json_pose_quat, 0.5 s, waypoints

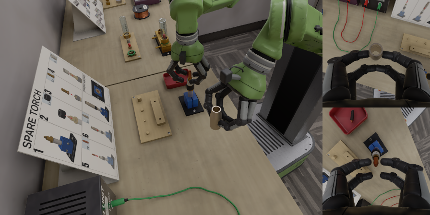R 549 -11 145, 0 0 -100, -66 75 0, 17, tips 18 -17 131, 18 16 130, -18 16 131, -18 -16 131. L 596 205 195, 56 1 -83, 2 -100 0, 20, tips 18 17 131, 18 -20 131, -18 -5 131, -18 5 131. Base. Camera 828 455 640, -22 -62 -75, -88 46 -12
{"right": {"position": [0.549, -0.011, 0.145], "rotation": [0.000, 0.350, -0.937, 0.002], "gripper": 0.017, "thumb": [0.018, -0.017, 0.131], "index": [0.018, 0.016, 0.130], "middle": [-0.018, 0.016, 0.131], "ring": [-0.018, -0.016, 0.131]}, "left": {"position": [0.596, 0.205, 0.195], "rotation": [0.005, -0.957, -0.008, -0.291], "gripper": 0.020, "thumb": [0.018, 0.017, 0.131], "index": [0.018, -0.020, 0.131], "middle": [-0.018, -0.005, 0.131], "ring": [-0.018, 0.005, 0.131]}, "base": [0.000, 0.000, 0.000]}

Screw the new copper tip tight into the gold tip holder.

{"right": {"position": [0.529, -0.005, 0.145], "rotation": [-0.001, 0.812, -0.584, 0.001]}, "left": {"gripper": 0.005, "thumb": [0.019, 0.009, 0.126], "index": [0.019, -0.008, 0.126], "middle": [-0.018, 0.007, 0.124], "ring": [-0.018, -0.007, 0.124]}}
